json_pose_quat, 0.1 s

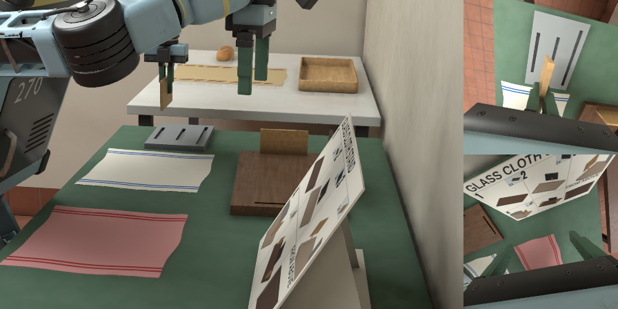R 536 -117 343, 0 0 -100, 0 -100 0, 110. L 141 633 152, 1 -2 -100, 99 11 1, 7. Base. Camera 785 -1304 579, -22 93 -29, 97 24 3
{"right": {"position": [0.536, -0.117, 0.343], "rotation": [0.000, 1.000, 0.000, 0.000], "gripper": 0.110}, "left": {"position": [0.141, 0.633, 0.152], "rotation": [0.009, 0.667, 0.745, -0.003], "gripper": 0.007}, "base": [0.000, 0.000, 0.000]}

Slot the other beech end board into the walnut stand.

{"left": {"position": [0.177, 0.593, 0.152], "rotation": [0.009, 0.704, 0.710, -0.003], "gripper": 0.000}}
